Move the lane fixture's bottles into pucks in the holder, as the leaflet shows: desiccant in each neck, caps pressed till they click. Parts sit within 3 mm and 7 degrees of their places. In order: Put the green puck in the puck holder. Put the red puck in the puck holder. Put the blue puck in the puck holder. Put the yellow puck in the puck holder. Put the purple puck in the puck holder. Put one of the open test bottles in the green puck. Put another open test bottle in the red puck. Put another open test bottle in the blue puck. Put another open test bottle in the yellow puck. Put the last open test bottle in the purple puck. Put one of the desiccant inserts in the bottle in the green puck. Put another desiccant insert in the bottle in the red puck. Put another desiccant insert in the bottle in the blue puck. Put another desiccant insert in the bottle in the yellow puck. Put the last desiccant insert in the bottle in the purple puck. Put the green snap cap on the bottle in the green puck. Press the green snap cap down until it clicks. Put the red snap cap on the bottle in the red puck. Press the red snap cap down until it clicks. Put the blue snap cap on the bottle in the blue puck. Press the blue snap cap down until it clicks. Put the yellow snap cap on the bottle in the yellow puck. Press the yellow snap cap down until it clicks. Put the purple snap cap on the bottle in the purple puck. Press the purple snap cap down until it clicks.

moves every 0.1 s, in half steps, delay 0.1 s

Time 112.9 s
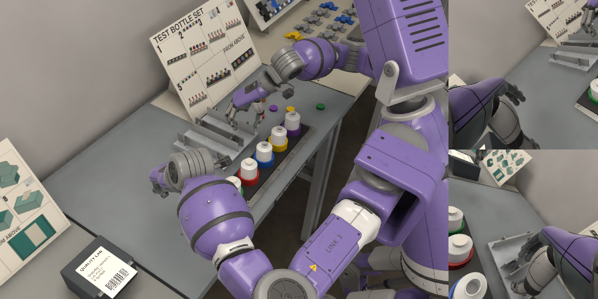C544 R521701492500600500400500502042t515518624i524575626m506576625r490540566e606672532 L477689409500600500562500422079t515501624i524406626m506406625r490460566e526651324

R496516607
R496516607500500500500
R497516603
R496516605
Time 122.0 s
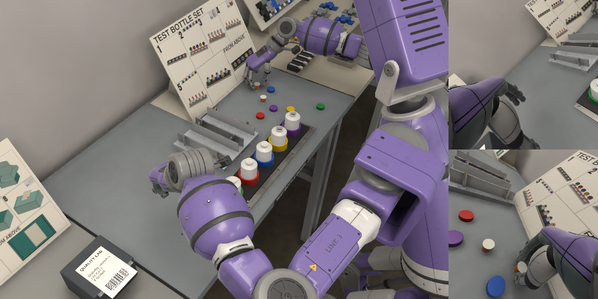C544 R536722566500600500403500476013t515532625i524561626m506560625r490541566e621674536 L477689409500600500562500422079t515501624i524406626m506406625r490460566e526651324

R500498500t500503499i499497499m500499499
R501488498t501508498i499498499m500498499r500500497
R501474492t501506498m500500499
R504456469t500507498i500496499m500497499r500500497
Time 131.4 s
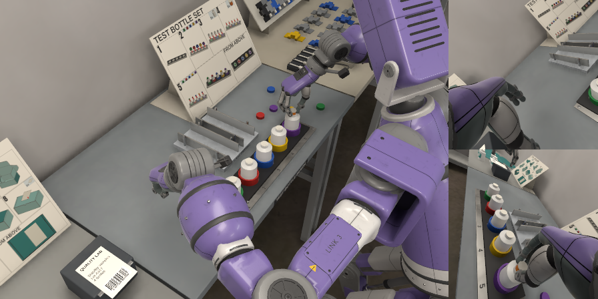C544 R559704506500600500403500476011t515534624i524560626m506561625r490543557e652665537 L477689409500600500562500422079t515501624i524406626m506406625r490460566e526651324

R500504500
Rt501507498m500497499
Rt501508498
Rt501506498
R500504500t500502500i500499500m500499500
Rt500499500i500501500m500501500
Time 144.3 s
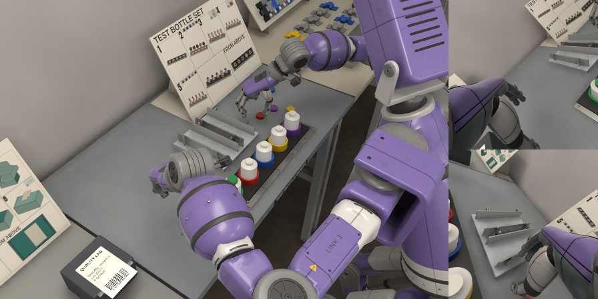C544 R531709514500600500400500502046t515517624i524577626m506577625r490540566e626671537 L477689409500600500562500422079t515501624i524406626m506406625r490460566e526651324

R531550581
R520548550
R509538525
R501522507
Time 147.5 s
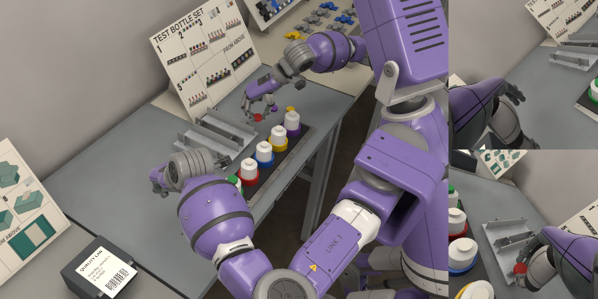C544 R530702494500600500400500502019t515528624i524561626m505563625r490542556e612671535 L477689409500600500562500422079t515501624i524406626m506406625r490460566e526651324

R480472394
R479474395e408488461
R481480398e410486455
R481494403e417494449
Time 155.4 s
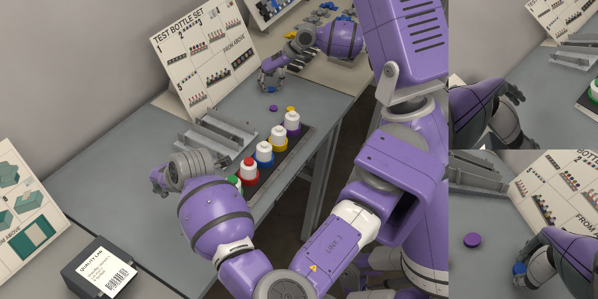C544 R548723562501600500400501502022t515527625i524564626m506564625r490540566e640672537 L477689409500600500562500422079t515501624i524406626m506406625r490460566e526651324

Rt502518493i499493497m500492496
R500500500t501516495r500500497
R501490498t501516495i498490497m500490496r500500497
R499474493m500490497r500500497
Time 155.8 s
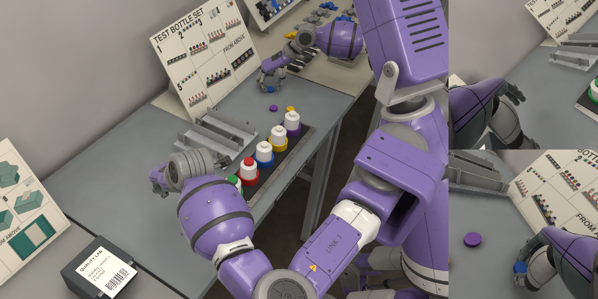C544 R548723562501600500400501502019t515529624i524564625m506564625r490540562e641672537 L477689409500600500562500422079t515501624i524406626m506406625r490460566e526651324

R495454472r500500497e509478504
R491444444e514474504
R487446418t501517495r500501497
R484456400500500500500
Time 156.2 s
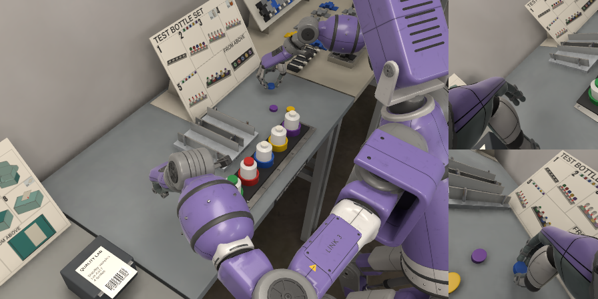C544 R546712551500600501400500502019t515529624i523563625m506563625r490541558e642667538 L477689409500600500562500422079t515501624i524406626m506406625r490460566e526651324

R484466395
R483470393i499491498r500501499
R483472388
R482472390
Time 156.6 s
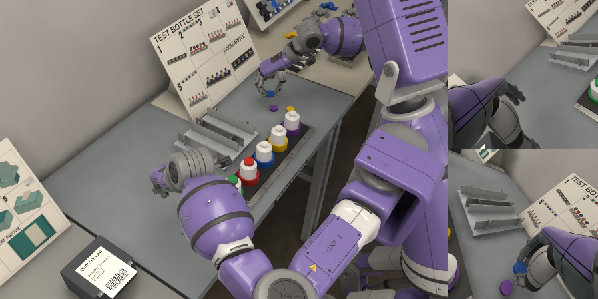C544 R543706528500600501400500503019t515529624i524563625m506563625r490542557e640667538 L477689409500600500562500422079t515501624i524406626m506406625r490460566e526651324

R483472388r500501499e455500503
R483472388e443498502
R483472388e431500499
R483474393
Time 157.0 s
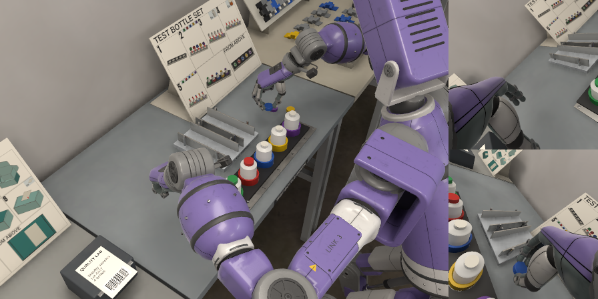C544 R539700504500600501400500503019t515529624i524563625m506563625r490543556e628667538 L477689409500600500562500422079t515501624i524406626m506406625r490460566e526651324

R481476392
R482480390
R483492397
R487506409
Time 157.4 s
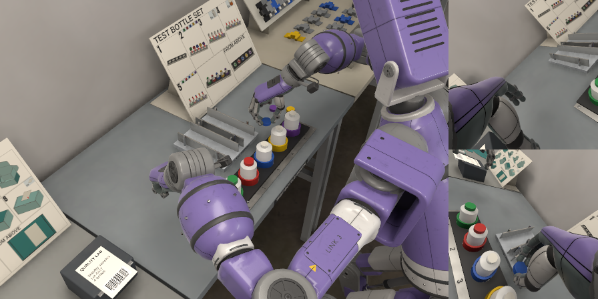C544 R535696481500600501400500503019t515529624i524563625m506563625r490543556e608669534 L477689409500600500562500422079t515501624i524406626m506406625r490460566e526651324

R492520438
R496528470
R498520490e497506497
hold
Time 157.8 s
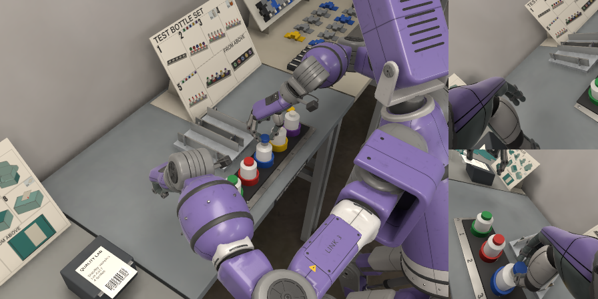C544 R534700472501600500400501502019t515529624i524563625m506563625r490543556e601671531 L477689409500600500562500422079t515501624i524406626m506406625r490460566e526651324

hold
hold
R502510501
R502518501
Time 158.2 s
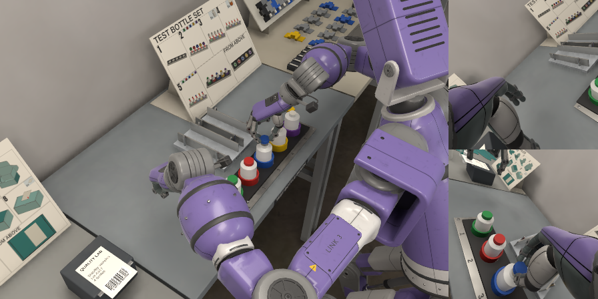C544 R534701472500600500400500503019t515529624i524563625m506563625r490543556e602671531 L477689409500600500562500422079t515501624i524406626m506406625r490460566e526651324

R500518500
R500514500
R500510500
hold
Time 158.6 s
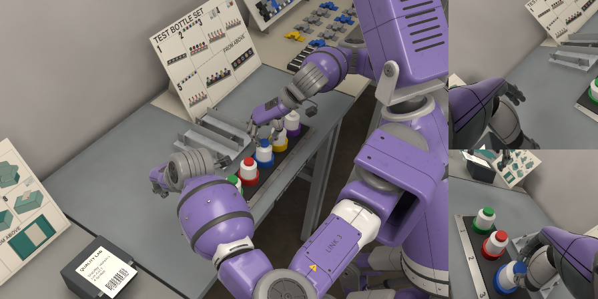C544 R534704472500600500400500502019t515529624i524563625m506563625r490543556e603673531 L477689409500600500562500422079t515501624i524406626m506406625r490460566e526651324

hold
hold
R500502500t501509498i499495498m500495498
R500504500t501500500i500499500m500499500
Rt500499500i500501500m500501500
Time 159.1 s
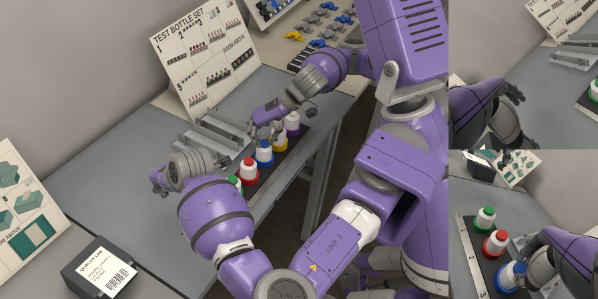C544 R534704472500600500400500502021t515528624i524563625m506563625r490543556e603674531 L477689409500600500562500422079t515501624i524406626m506406625r490460566e526651324

Rt500499500i500502500m500502500
Rt500499500i500503500m500503500
R500498500t500498500i500503500m500503500
R500484500t500492500i500509500m500509500r500499504
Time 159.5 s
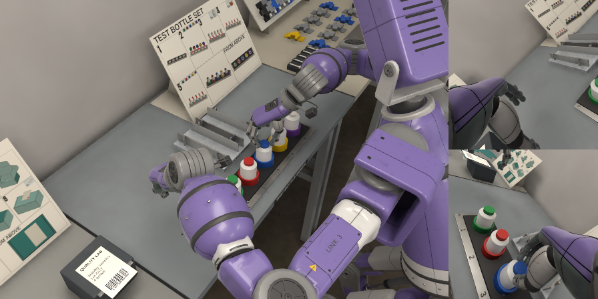C544 R534705472501600500400501502026t515526624i524567625m506567625r490543556e603674531 L477689409500600500562500422079t515501624i524406626m506406625r490460566e526651324

R498472499t500490500i500511500m500511500r500499505
R483478499t500493500r500499505
R467490501r500499505
R465502500r500499505
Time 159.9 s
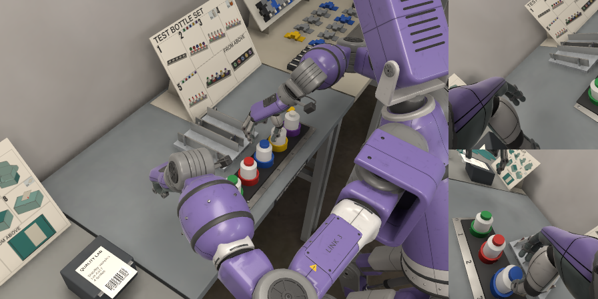C544 R531700472501600500400501503045t515517624i524577625m506577625r490541562e600672530 L477689409500600500562500422079t515501624i524406626m506406625r490460566e526651324

R471510501r500499504
R485518500
R496520500
R500524500
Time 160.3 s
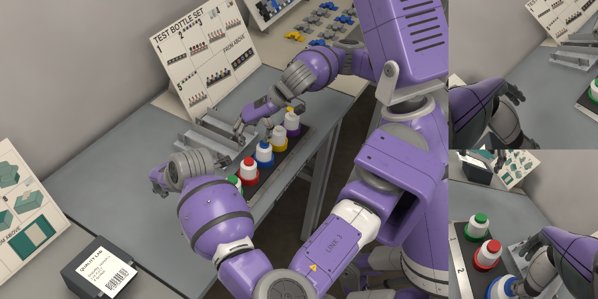C544 R527702472501600500400501502048t515515624i524577625m506578625r490540566e598673528 L477689409500600500562500422079t515501624i524406626m506406625r490460566e526651324

R499526502
R501526503
hold
Rt500503501
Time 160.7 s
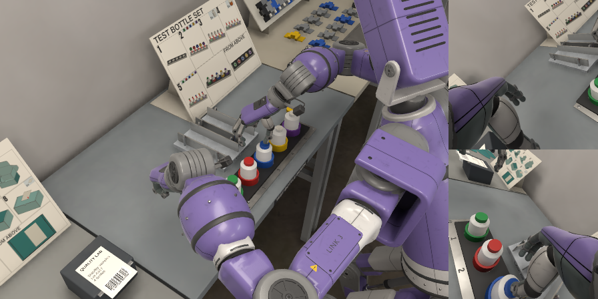C544 R527703472502600500400502502048t515515624i524577625m506578625r490540566e597673528 L478689409500600500562500422079t515501624i524406626m506406625r490460566e526651324

R501524503t500503501
R501522503
R501506503t500504501
R501490503
R502476505e502482505
R508468512t500501500
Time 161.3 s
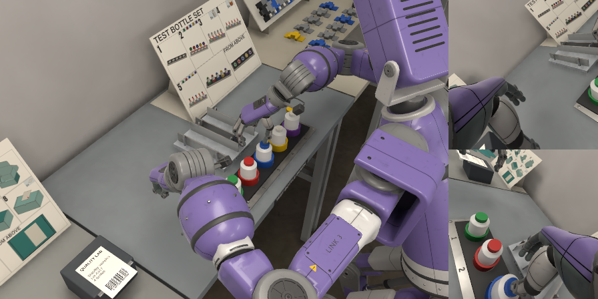C544 R527701472502600500400502502044t515518625i524577625m506578625r490540566e597671529 L477689409500600500562500422079t515501624i524406626m506406625r490460566e526651324

R522470535501496503500t500498499
R536474559499490502500
R546486581500486500500
R552502587500482500500
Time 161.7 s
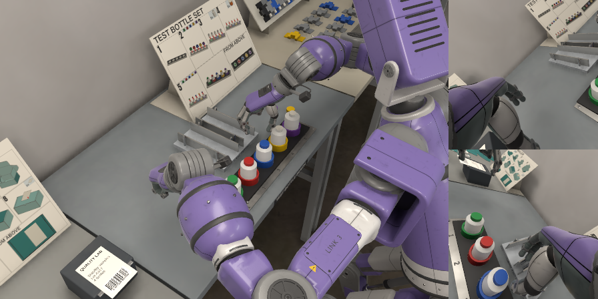C544 R532695481500600500400500498046t515517624i524577625m506578625r490540566e610668535 L477689409500600500562500422079t515501624i524406626m506406625r490460566e526651324

R552510592500480500500
R553514590500478500500
R553516590500476500500e610482508
R552518592498476499500
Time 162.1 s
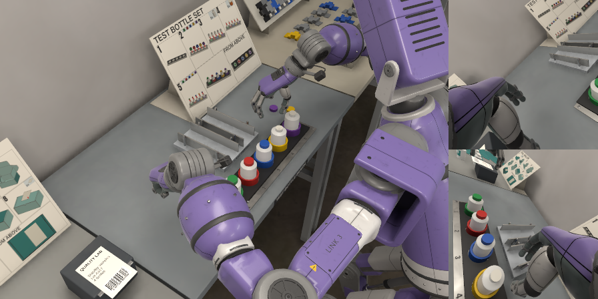C544 R543698501500600501402500482046t515516624i524577625m506578625r490540566e635666539 L477689409500600500562500422079t515501624i524406626m506406625r490460566e526651324

R551522589498476499500
R549528588500476500500
R547538583500476500500
R546548581501478498500
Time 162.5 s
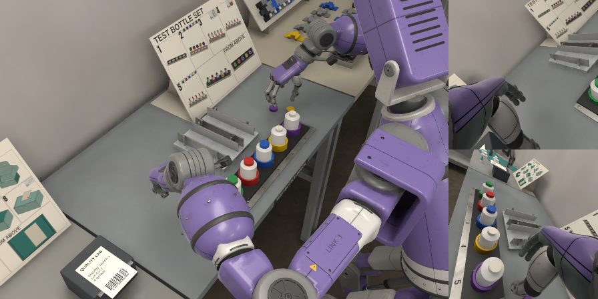C544 R554703520499600500406499465046t515516624i524577625m506578625r490540566e650664537 L477689409500600500562500422079t515501624i524406626m506406625r490460566e526651324

R538562564503482499500
R529570549502484501500
R516558529500490500500
R506540511500494500500
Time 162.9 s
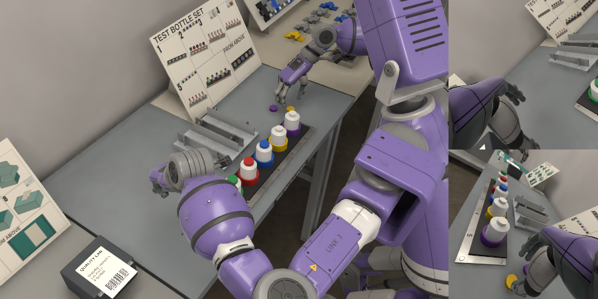C544 R561716532499600500411499453046t515516624i524577625m506578625r490540566e654666536 L477689409500600500562500422079t515501624i524406626m506406625r490460566e526651324

R502520501
R500508500
hold
hold
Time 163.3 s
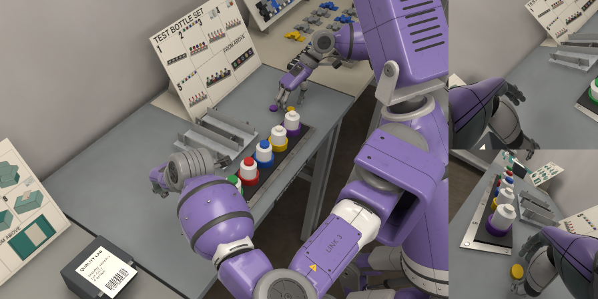C544 R562720533499600500412499452046t515516624i524577625m506578625r490540566e654667536 L477689409500600500562500422079t515501624i524406626m506406625r490460566e526651324

R498514499501500498500t500503500i500497500m500497500
R498528499t500508500i500491500m500492500
R498522499t500512500i500488500m500488500
R500508500t500511500i500488500m500488500
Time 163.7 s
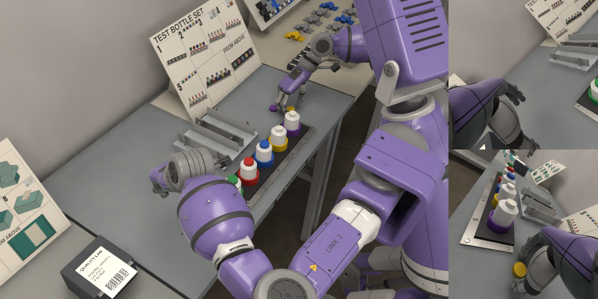C544 R561723533500600500412500452031t515523624i524569626m506570625r490540566e653669535 L477689409500600500562500422079t515501624i524406626m506406625r490460566e526651324

Rt500510500i500488500m500488500
Ri500494500m500495500
Rt501505498i499498498m500498498
Rt502513496i498496498m500496497r500500497
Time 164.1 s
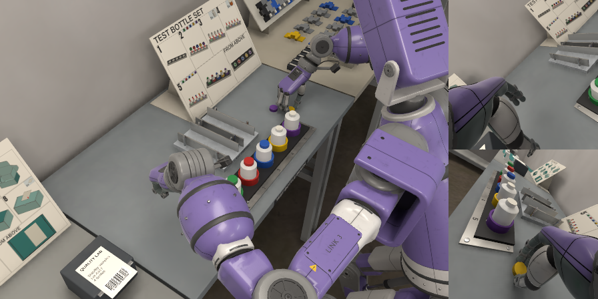C544 R561723533500600500412500452021t515527625i525563626m507563626r490540566e653669535 L477689409500600500562500422079t515501624i524406626m506406625r490460566e526651324

Rt502519494i498493497m499493496
R500500500t502517495r500500497
R500490500t502518495i498490497m499491497r500500497
R501478498m500491497
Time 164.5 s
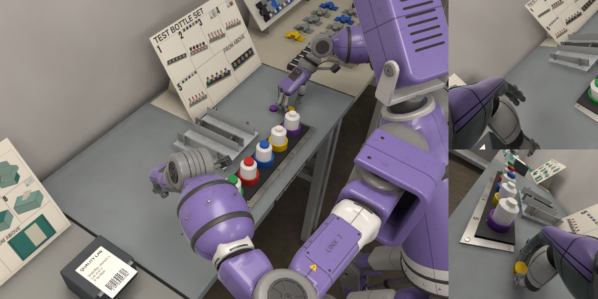C544 R562723533500600500412500452019t515529624i524563625m506563625r490541562e653668536 L477689409500600500562500422079t515501624i524406626m506406625r490460566e526651324

R498456495r500500497
R495438487e500476504
R489428469500504500500i499490497r500501497
R481426448500506500500
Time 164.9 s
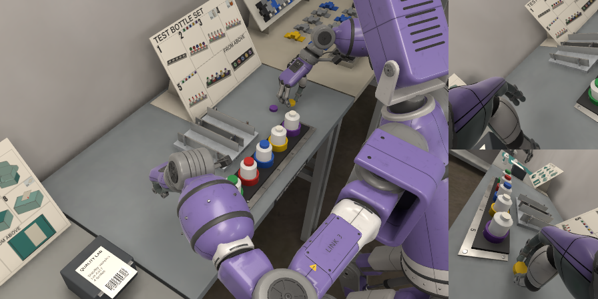C544 R560711530500600500412500453019t515529624i524563625m506563625r490541559e653664536 L477689409500600500562500422079t515501624i524406626m506406625r490460566e526651324

R475436431500508500500
R471446420500510500500r500501498
R469458415500510500500
R467464410500510500500
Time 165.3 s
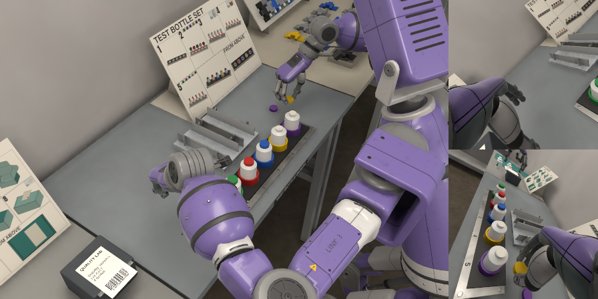C544 R555699513500600501409500459019t515529624i524563625m506563625r490542556e647663538 L477689409500600500562500422079t515501624i524406626m506406625r490460566e526651324

R467474410498510499500
R469482410498510499500e432502506
R472498418499510502500
R476514433499508502500
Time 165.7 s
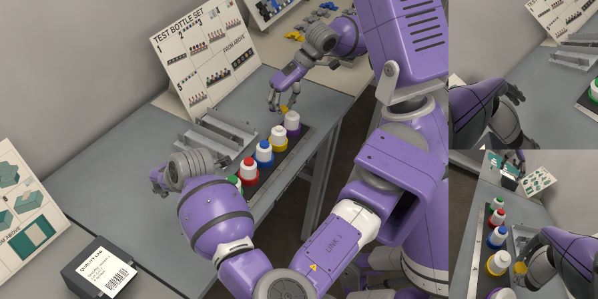C544 R548695495500600501406500466019t515529624i524563625m506563625r490542556e633665539 L477689409500600500562500422079t515501624i524406626m506406625r490460566e526651324

R486526457
R494528482
R498518495
R501506498500500500500
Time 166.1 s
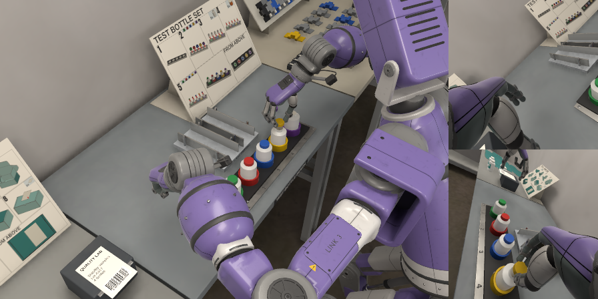C544 R546700489500600500405500468019t515529624i524563625m506563625r490542556e629668538 L477689409500600500562500422079t515501624i524406626m506406625r490460566e526651324

hold
hold
R500508500
R500516500
